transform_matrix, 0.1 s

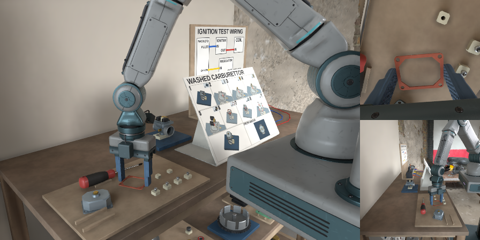R 391 328 36, 0 0 -100, -83 -56 0, 67. Base. Camera -223 633 407, 77 -57 -30, -60 -80 0
matrix: 0.556 -0.831 0.000 0.391 -0.831 -0.556 -0.001 0.328 0.001 0.000 -1.000 0.036; gripper: 0.067
base: 0.000 0.000 0.000

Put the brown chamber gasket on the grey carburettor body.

matrix: 0.548 -0.836 0.000 0.407 -0.836 -0.548 -0.001 0.320 0.001 0.000 -1.000 0.071; gripper: 0.062
